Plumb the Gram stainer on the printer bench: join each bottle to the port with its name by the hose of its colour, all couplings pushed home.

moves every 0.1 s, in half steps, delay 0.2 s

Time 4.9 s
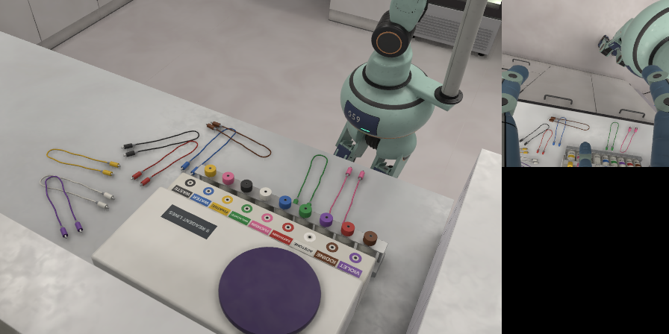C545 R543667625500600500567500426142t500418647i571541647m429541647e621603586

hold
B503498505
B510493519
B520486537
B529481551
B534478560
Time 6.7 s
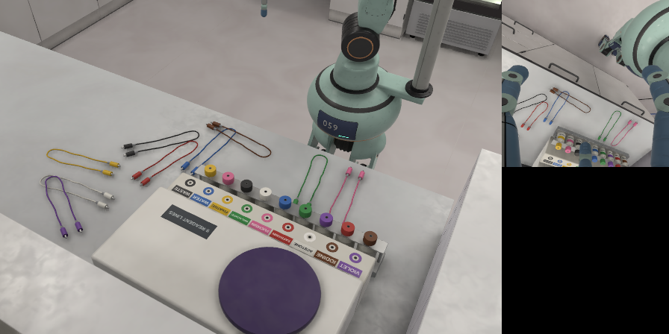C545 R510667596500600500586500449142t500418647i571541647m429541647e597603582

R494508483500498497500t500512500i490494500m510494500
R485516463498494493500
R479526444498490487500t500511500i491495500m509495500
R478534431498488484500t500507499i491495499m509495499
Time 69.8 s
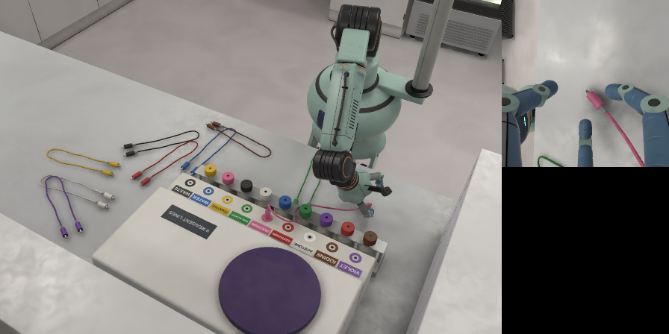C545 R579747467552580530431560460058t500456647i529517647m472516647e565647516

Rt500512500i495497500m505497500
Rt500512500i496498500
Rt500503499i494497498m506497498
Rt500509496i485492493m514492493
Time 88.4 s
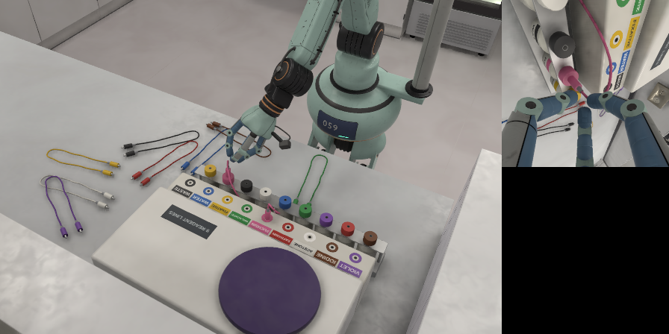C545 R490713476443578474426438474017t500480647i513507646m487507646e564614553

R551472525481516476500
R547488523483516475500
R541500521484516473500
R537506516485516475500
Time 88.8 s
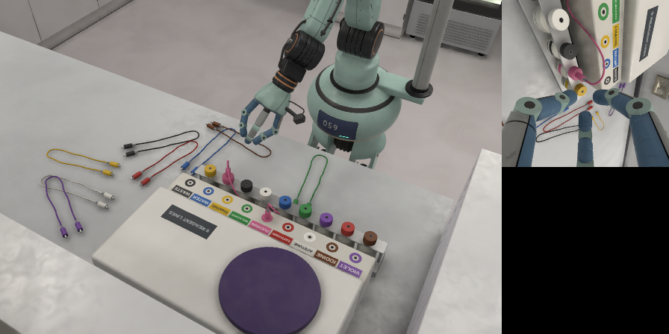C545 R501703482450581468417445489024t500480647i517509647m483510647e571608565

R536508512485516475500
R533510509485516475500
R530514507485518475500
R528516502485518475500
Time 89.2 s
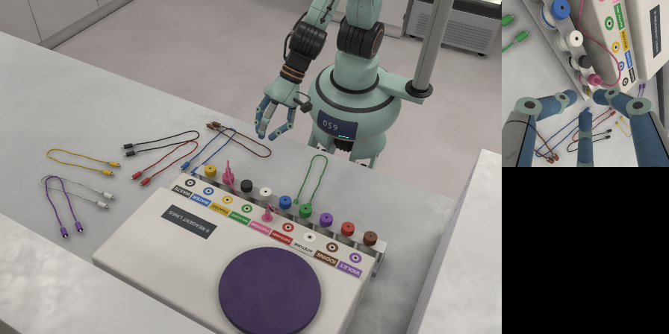C545 R510704485462585463408461506024t500480647i517509647m483510647e574606571

R527518501487518473500
R525518500487518473500
R524518498488518475500
R523518500488518475500
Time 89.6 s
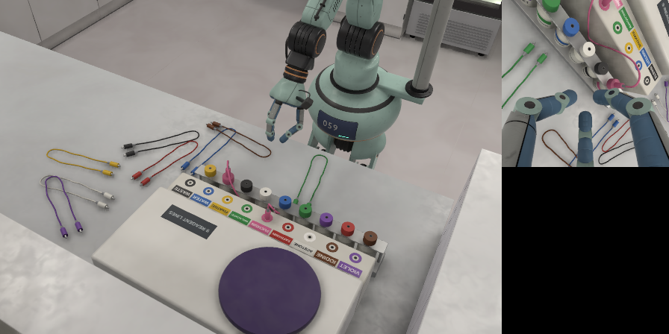C545 R517707486473587458404481523024t500480647i517509647m483510647e575605573

R523520497488518475500
R520520494490520473500
R520522494490520473500
R521524495490518473500
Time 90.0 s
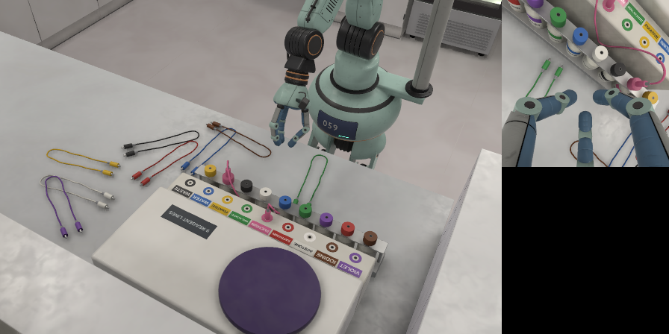C545 R522711486483587453407502537024t500480647i517509647m483510647e574606572

R520522494491518475500
R515522490491520475500
R513524490491522475500
R510524490490520476500
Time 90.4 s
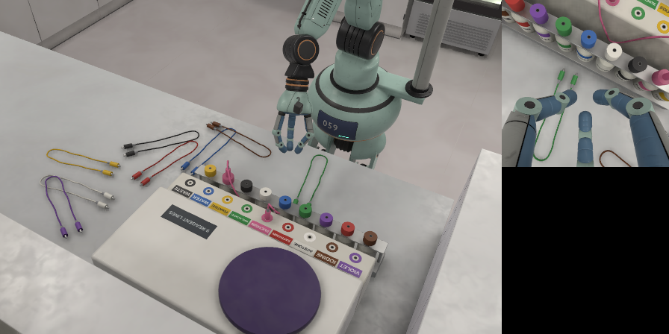C545 R527716484493586449416523549024t500480647i517509647m483510647e572607569

R510524490490520476500
R508524491490522476500
R508524491490522476500
R508526491491522478500
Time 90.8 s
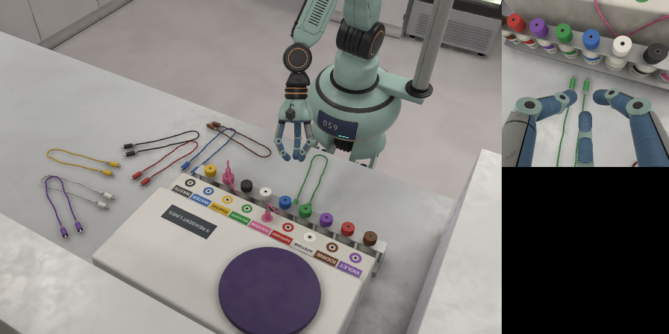C545 R530721482500582443431541559024t500480647i517509647m483510647e568608565

R508526491491524478500
R507526490491524478500
R506526491490524479500
R504528490490526479500
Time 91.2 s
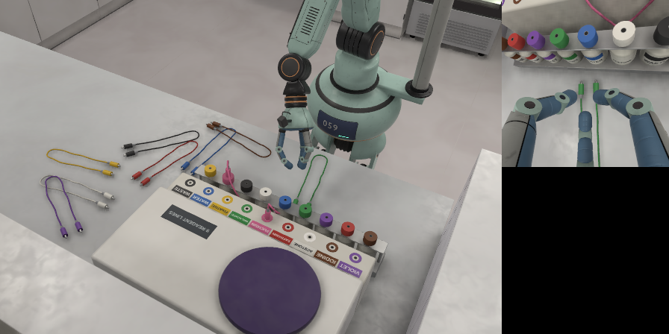C545 R532727480504578437451556567024t500480647i517509647m483510647e564611561

R503530489491526480500
R503532489491526483500
R503532489491528483500
R503532489493530485500
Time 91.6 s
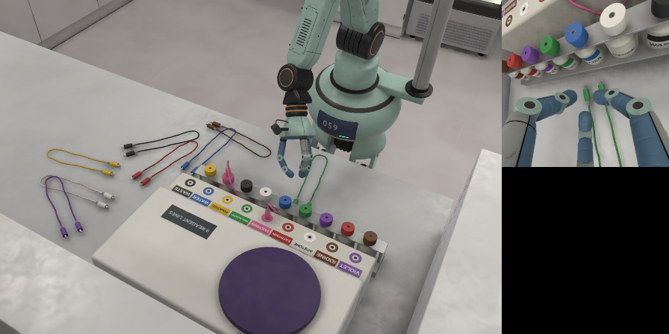C545 R533733477503573431474567570024t500480647i517509647m483510647e560614556

R500534489493530487500
R498538487493530490500
R498536484493530493500
R497532486494528494500
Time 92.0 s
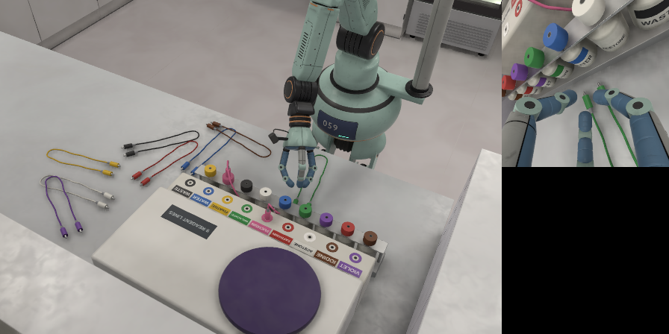C545 R533740474496569427497573569024t500480647i517509647m483510647e558619550

R497526489496522499500
R498516493497514500500
R500508497
R500502500500502500500
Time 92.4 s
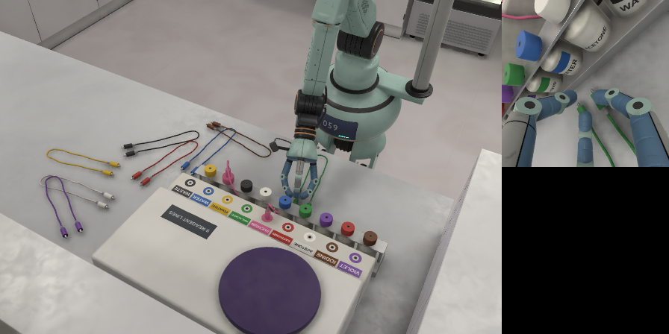C545 R532747471484566426514575564024t500480647i517509647m483510647e557624542

R500500500
hold
hold
R500502500
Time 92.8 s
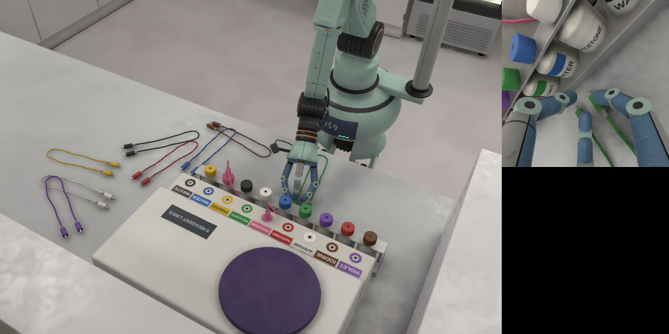C545 R532748471482566427516575564024t500480647i517509647m483510647e557625541

R500504500
R500508500
R500510500500502500500
R499512501
R500512503
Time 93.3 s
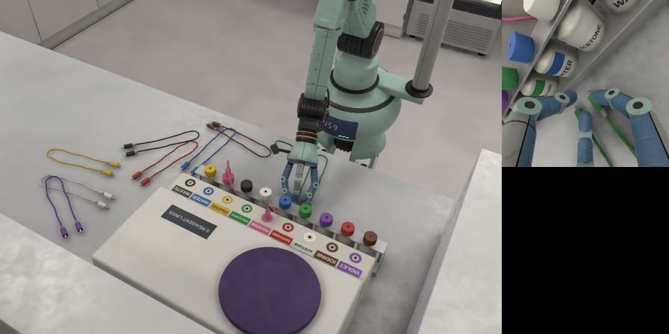C545 R532749471482566427516575564024t500480647i517509647m483510647e557625540

R499510501
R500510500
R500508500
hold
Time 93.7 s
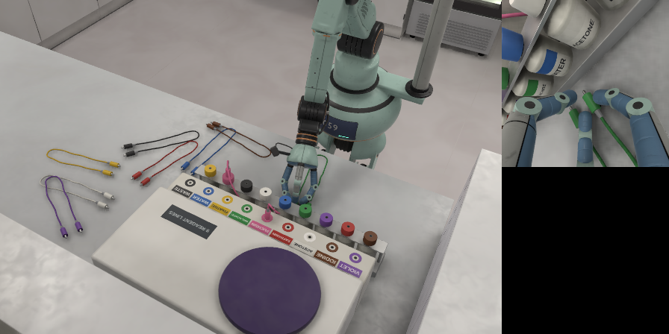C545 R532752471481566427516575564024t500480647i517509647m483510647e556627538

R500502500i500501500
hold
hold
Rm500501500
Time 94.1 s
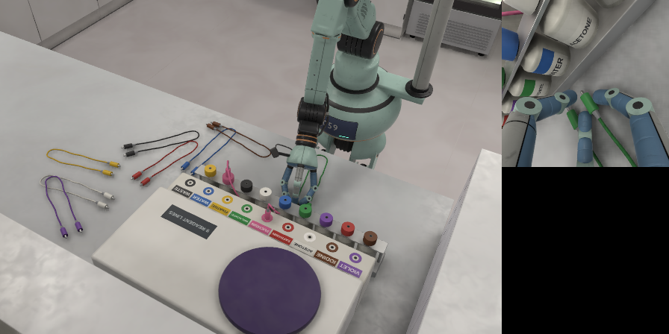C545 R532753471481566427516576563024t500480647i517509647m483509646e555628537

Ri494498501m506498501
hold
hold
hold
hold
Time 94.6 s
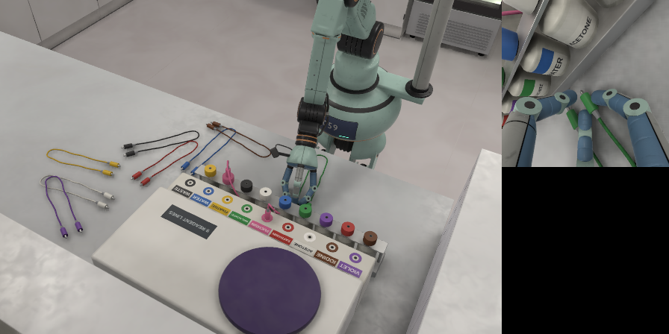C545 R532753471481566427516575564019t500480647i514508648m486508647e555628537

hold
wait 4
Rt500505499i487494493m513493493
hold
Rt500504500m512494494
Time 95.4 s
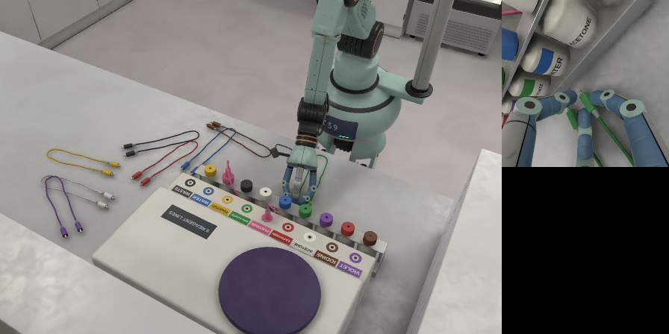C545 R532753471481566427516575564018t500480647i514507648m487507648e555628537

Ri489498495m511499495
Ri489500496m510500496
hold
hold
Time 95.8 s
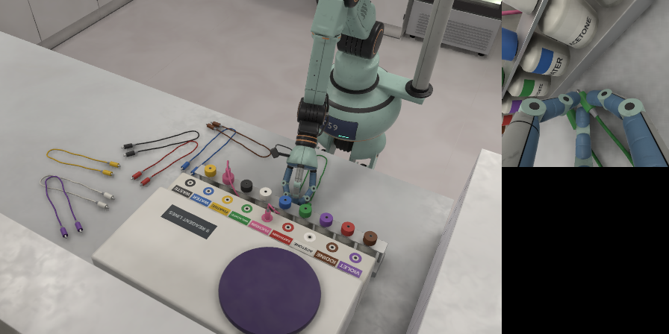C545 R532753471481566427516575564012t500484647i513503647m488503647e555628537

hold
hold
R500496500
R499490501
R499478501499500501500
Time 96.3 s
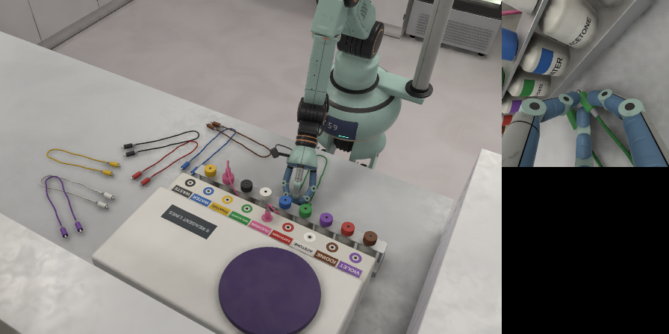C545 R532753471481566427516575564012t500484647i513504647m488504647e555628537

R499464501494498503500
R497442503492494506500
R494424503492488509500
R489414503493482510500
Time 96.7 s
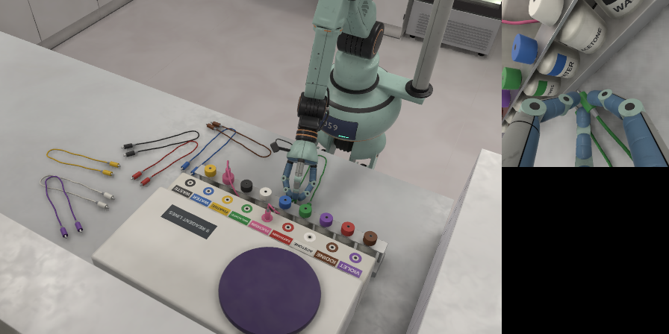C545 R531746472481563425514577562012t500484647i513504647m488504647e557625540

R485412504495478511500
R483424506499474516500
R483432506502472518500
R482444505503474520500
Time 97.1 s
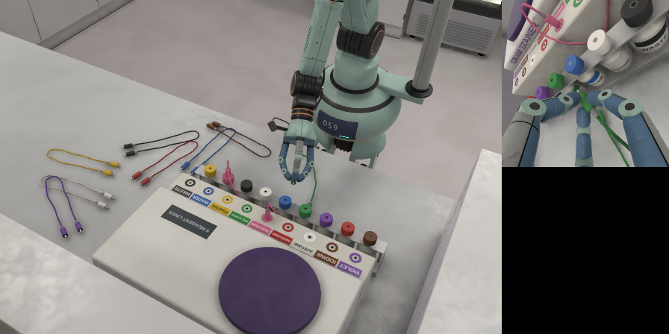C545 R529728472487558420499581559012t500484647i513504647m488504647e561615553

R482454502507474521500
R483462497509474522500
R486468495509476522500
R487472493510476521500
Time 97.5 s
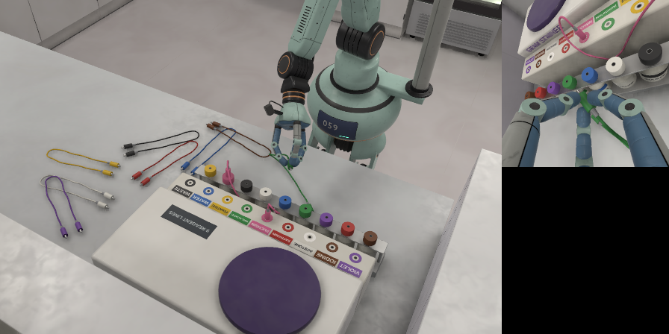C545 R525716473494560420474576560012t500484647i513504647m488504647e564610563

R486474492512478522500
R486476492510478524500
R487478490510478524500
R486482489512478525500
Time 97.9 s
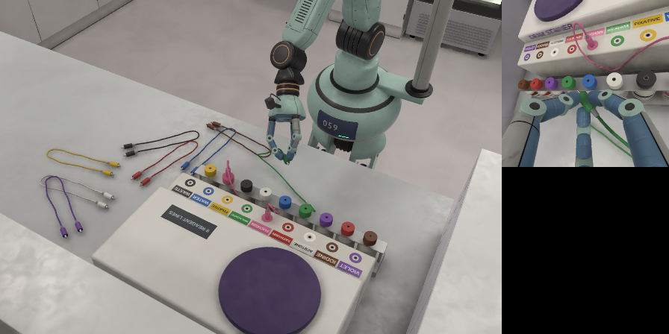C545 R522710472497565424451565558012t500484647i512504647m488504647e566609565

R484484488513480524500
R484486488512480522500
R486488486510480524500
R487490485512480525500
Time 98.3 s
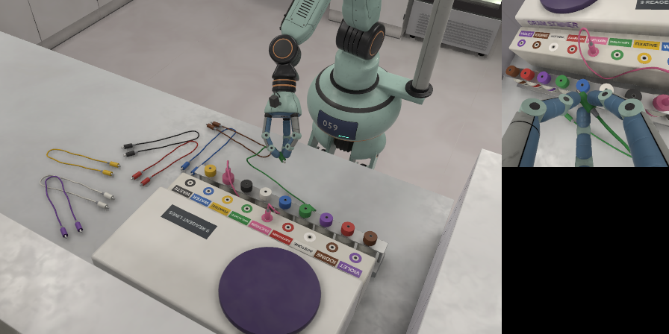C545 R519706469496571430432549554012t500484647i512504647m488504647e567609566

R487490482512480525500
R484490482513480524500
R484490482513480524500
R486492483512480525500
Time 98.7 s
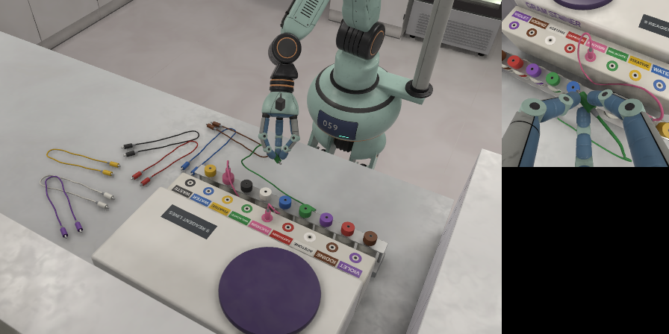C545 R516704466493576436416530545012t500484647i512504647m488504647e566609564

R486494483512482525500
R487494482515482525500
R487496482515482525500
R487498482512482525500
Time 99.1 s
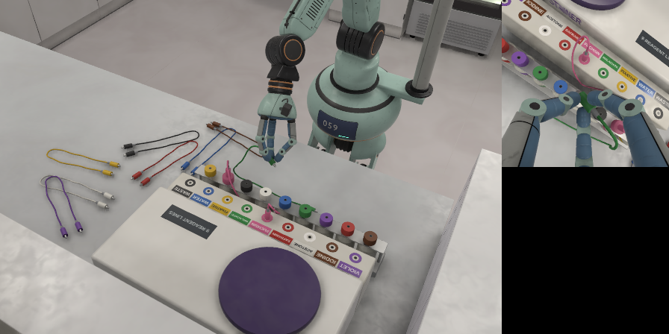C545 R512703462487580442406509534012t500484647i512504647m488504647e566611561

R487498482513482527500
R488498483515482525500
R491500483515482525500
R491502483515482525500
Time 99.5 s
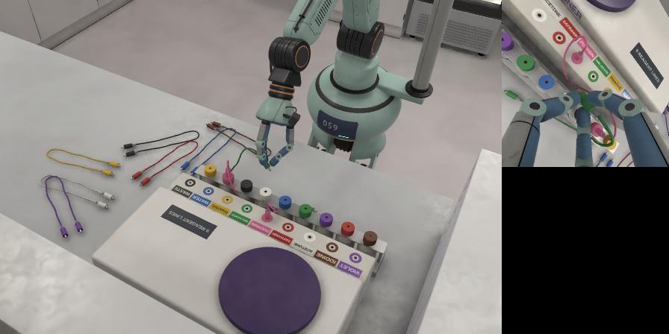C545 R509702459479583448403487520012t500484647i512504647m488504647e565612557

R490502482516484527500
R488502483515484525500
R490504485515484525500
R491504486515484525500
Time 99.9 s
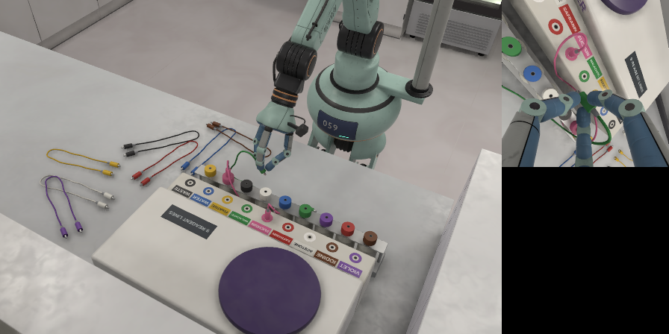C545 R507702455469584455406467504012t500484647i512504647m488504647e565614553

R490508485515484528500
R490512482515484528500
R490512479516484527500
R490516482516484527500
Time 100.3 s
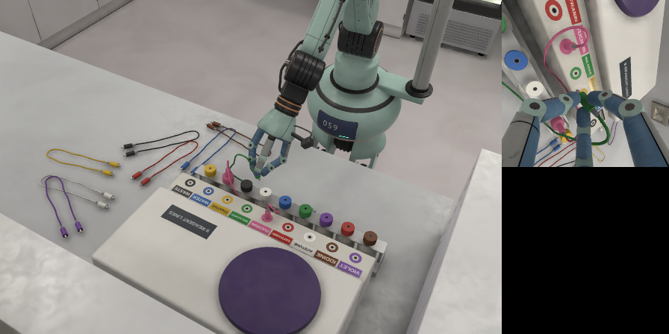C545 R504704452458581459414450488012t500484647i512504647m488504647e565616549

R490516482513484527500
R490522482515484525500
R493528482515482525500
R493540482516484524500
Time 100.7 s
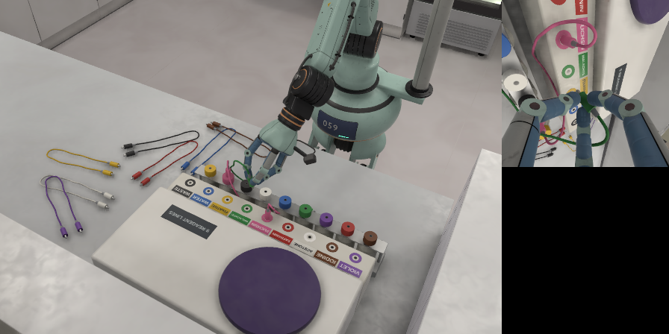C545 R501707447447576462428436472012t500484647i512504647m488504647e565620543

R491546483516486518500
R494542489511492511500
R497532494506496506500
R499516499
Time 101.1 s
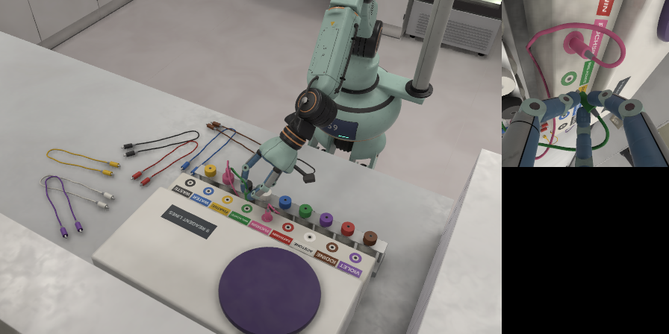C545 R499716444440572465442431457012t500484647i512504647m488504647e564625536

R499504501
hold
hold
hold
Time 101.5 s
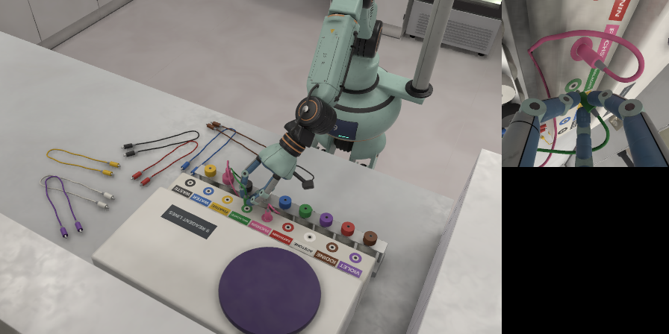C545 R499719444439572465444431455012t500484647i512504647m488504647e563627534

R504504501497500503500
R507508501496500507500
R506508500497500506500
R501506499
R500506500
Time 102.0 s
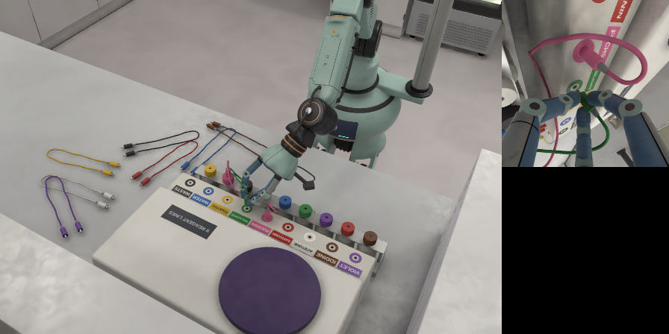C545 R500720444438569464446428456012t500484647i512504647m488504647e564627534

R500506500
R500506500
R500506500
R499506501
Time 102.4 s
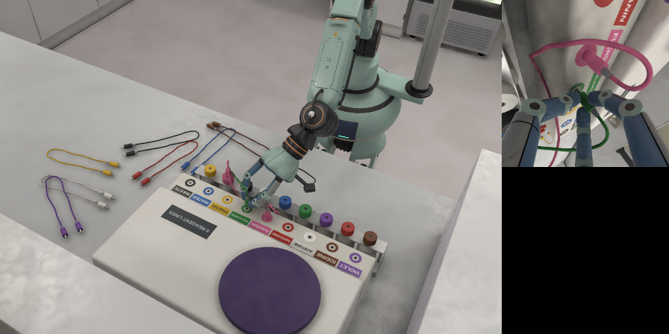C545 R500721444437569464446428457012t500484647i512504647m488504647e564628533

hold
R501506501
R501508501
R500508500
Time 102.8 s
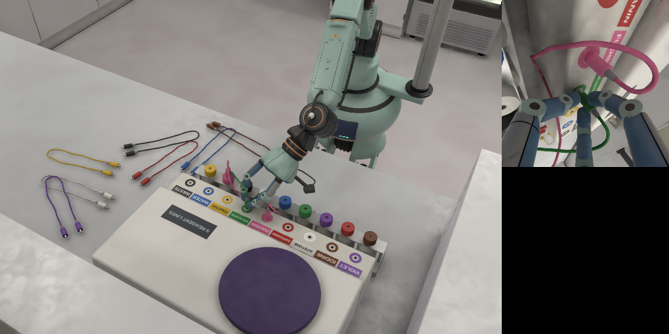C545 R500722444437569464446428457012t500484647i512505647m488505647e564628533

R500500500
R499498499500500500500
R499500499
hold
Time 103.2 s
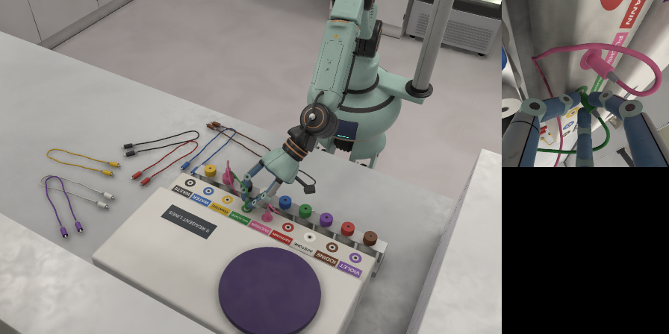C545 R500722444437569464446428457012t500484647i512506647m488505647e564628533

hold
hold
Ri501502499m498502500
Ri506503499m494504500
Rm494503499
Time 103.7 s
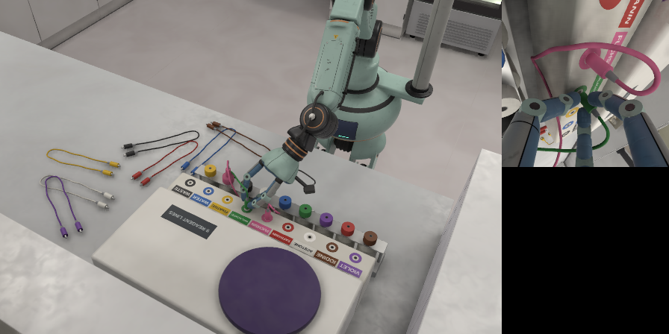C545 R500722444437569464446428457012t500484647i512505647m487505647e564628533

Ri506503500m494503499
Ri503502501m499501500
Ri500501501m501501501
hold
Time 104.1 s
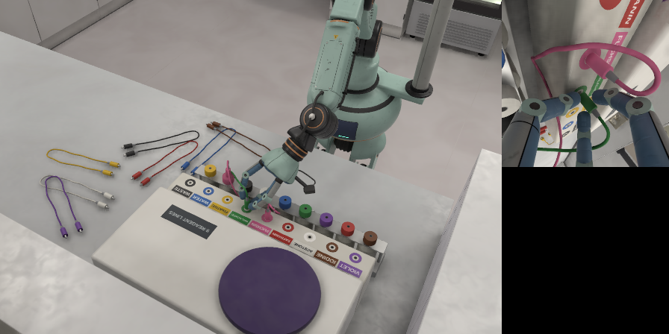C545 R500722444437569464446428457021t500484647i518509646m481508646e564628533

Ri498500500
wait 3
R499494501498500493500t500496500i500501500m500501500
R497488500500500486500
R496484499501500482500
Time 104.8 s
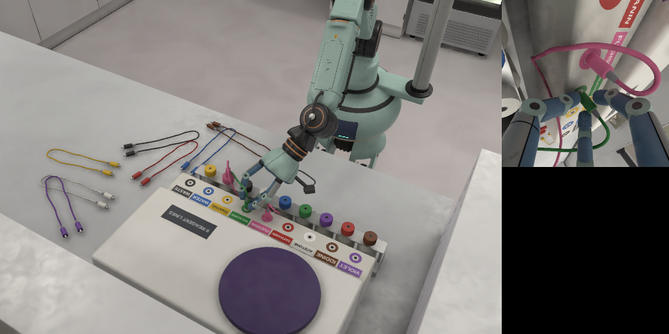C545 R500722444438569464446428457020t500484647i517509647m483509647e564628533

R497484497501500482500
R500490497500500489500
hold
R500500500
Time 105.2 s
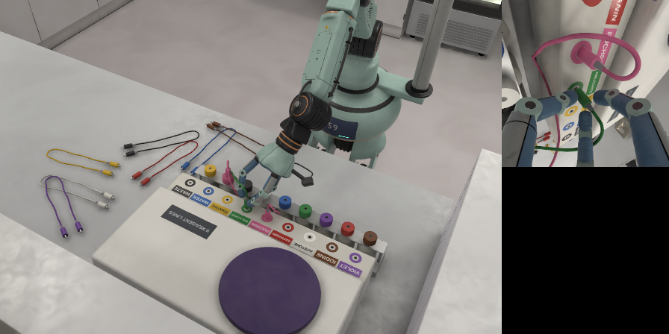C545 R500719443446576464437435457023t500480647i517510647m483510647e562627535

hold
Ri494496500m506497500
Ri490494496m510494496
Ri490494496m511494496
Ri489493494m511494494
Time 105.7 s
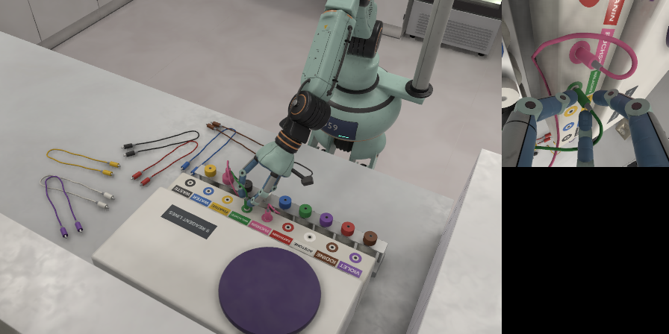C545 R500719443447577464437436457020t500480647i515509647m485509647e562627535

Ri490494495m511494494
Ri489495494m512494493
Ri490497495m512496493
hold
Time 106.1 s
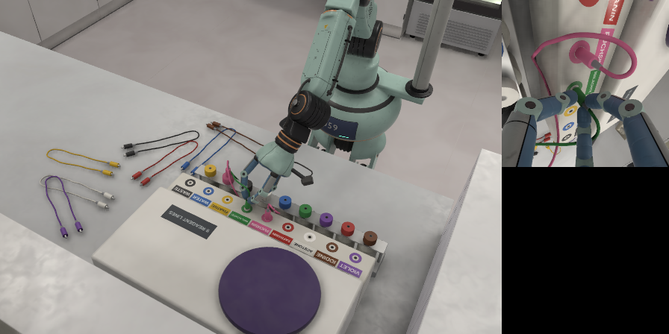C545 R500719443447576464437436457010t500480647i509502644m490503644e562627535

Rm512498494
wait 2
R500504500
R500506500
R500508500
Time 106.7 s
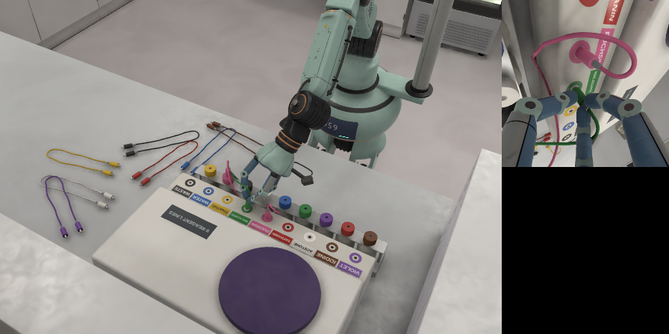C545 R500719443447576464437436457009t500480647i509502644m491503644e562627535

R500510500
R500510500
R499512501
hold
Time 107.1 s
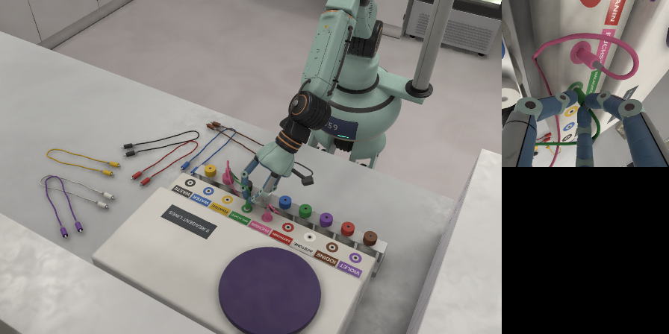C545 R500719444447576463437435457010t500480647i509503644m491504644e562627535

R497514500
R499516499
R499516499
R499516499m509496495
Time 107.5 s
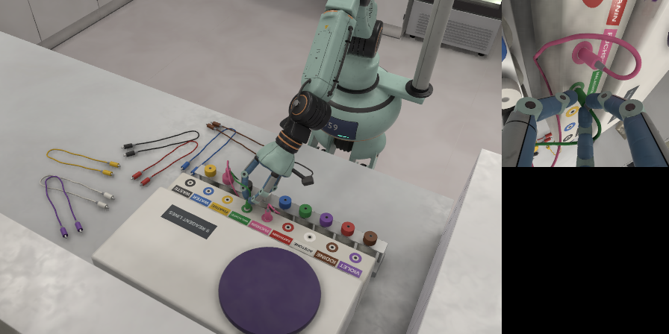C545 R500720444447576463437435457010t500480647i509504644m492505644e562627535

R497516497i490495495
R497516497i491495495m509495495
hold
hold
